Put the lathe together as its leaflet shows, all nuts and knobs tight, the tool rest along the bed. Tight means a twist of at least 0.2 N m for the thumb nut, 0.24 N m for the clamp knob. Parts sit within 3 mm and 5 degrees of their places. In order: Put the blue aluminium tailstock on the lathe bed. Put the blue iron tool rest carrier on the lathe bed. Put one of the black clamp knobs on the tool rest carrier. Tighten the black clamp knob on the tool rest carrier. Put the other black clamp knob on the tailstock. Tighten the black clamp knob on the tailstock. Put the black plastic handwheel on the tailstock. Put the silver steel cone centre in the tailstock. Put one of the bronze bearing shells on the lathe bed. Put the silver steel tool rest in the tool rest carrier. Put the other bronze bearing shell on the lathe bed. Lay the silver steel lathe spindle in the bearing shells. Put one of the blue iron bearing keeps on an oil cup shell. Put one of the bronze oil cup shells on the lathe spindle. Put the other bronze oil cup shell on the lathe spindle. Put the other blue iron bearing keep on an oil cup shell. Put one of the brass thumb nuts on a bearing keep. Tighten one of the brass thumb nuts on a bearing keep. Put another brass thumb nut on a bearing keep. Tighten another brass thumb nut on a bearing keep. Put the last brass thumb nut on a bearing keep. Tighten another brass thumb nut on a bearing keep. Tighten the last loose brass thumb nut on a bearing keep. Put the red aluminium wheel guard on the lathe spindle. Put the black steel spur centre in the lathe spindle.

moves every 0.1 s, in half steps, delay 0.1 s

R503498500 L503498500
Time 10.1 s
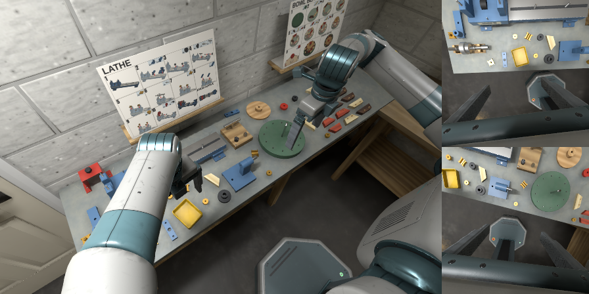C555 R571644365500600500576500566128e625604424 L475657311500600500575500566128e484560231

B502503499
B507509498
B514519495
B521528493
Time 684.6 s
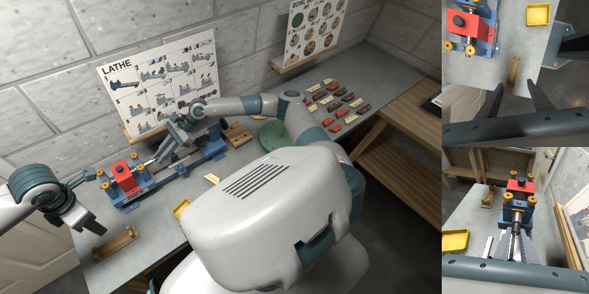C555 R441695371437564456443500582020e569647401 L412671299500600501582500443059e361613232

R494498495
R494498495
hold
R498498496
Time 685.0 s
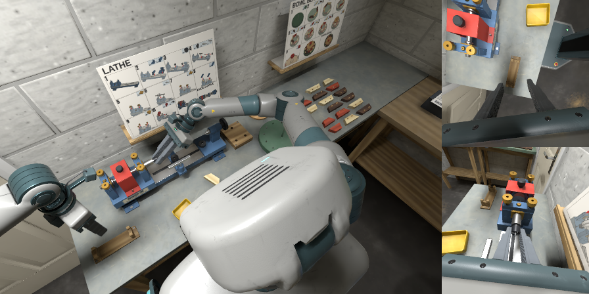C555 R440695370437564456443500582020e567648401 L412671299500600501582500443059e361613232

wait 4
R501498498
hold
R500498497
hold
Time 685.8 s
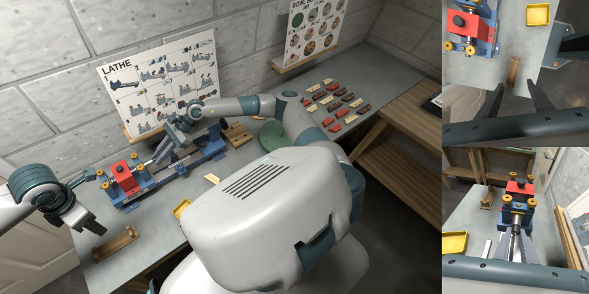C555 R439695370437564456443500582020e567648401 L412671299500600501582500443059e361613232

R500498497
R500498497
R498496499
hold
hold
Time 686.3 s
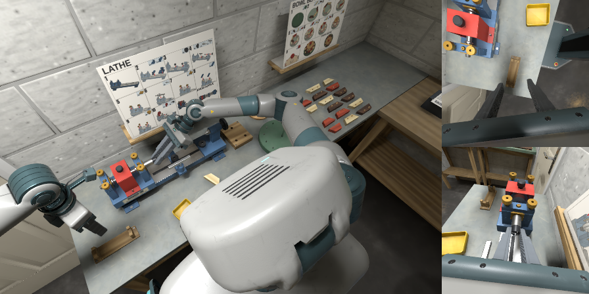C555 R439695370437564456443500582020e566648401 L413671299500600501582500443059e361613232

R500496497500500500500
hold
hold
hold
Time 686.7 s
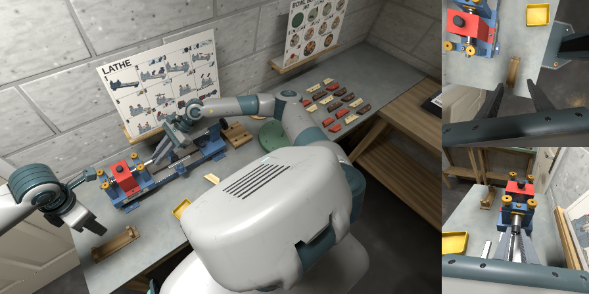C555 R439695370438565456443500582020e566647401 L413671299500600501582500443059e361613232

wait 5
R498498496500500500518
hold
R500498497
hold
hold
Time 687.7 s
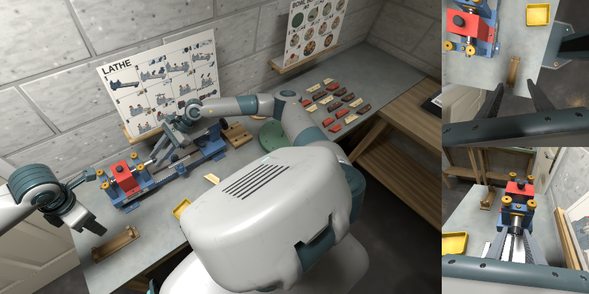C555 R438694369438565456442500582038e565647401 L412671299500600501582500443059e361613232

hold
hold
R512482505502500501504
R523464510
R539436515
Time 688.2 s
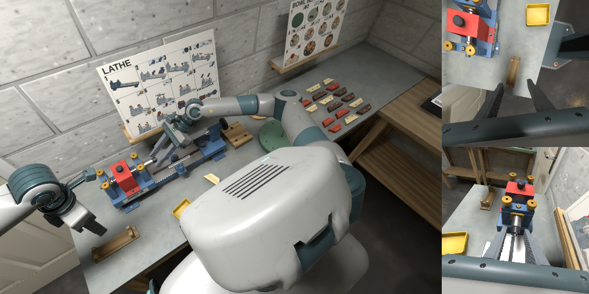C555 R439693370438565456443500582042e566647401 L412671299500600501582500443059e361613232

R555416516499500502503
R572410512
R587416503
R600438494
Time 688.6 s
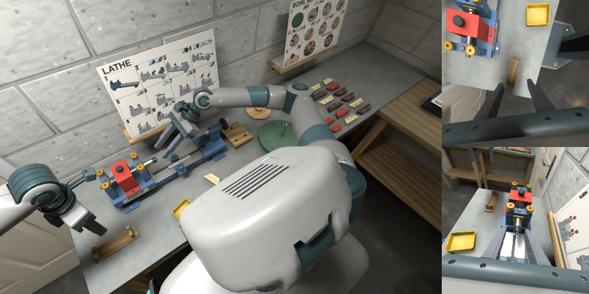C555 R448681373437564457443499582045e574641403 L412671299500600501582500443059e361613232

R610456486500498500505
R619472481
R622480478
R623482476
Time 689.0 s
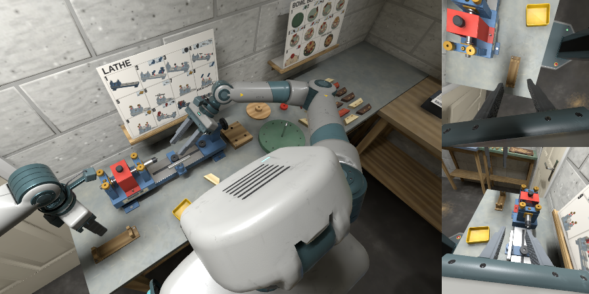C555 R465673371437564457443499582050e591636402 L413671299500600501582500443059e361613232

R623482476498500499504
R622482478
R622484481
R622488484
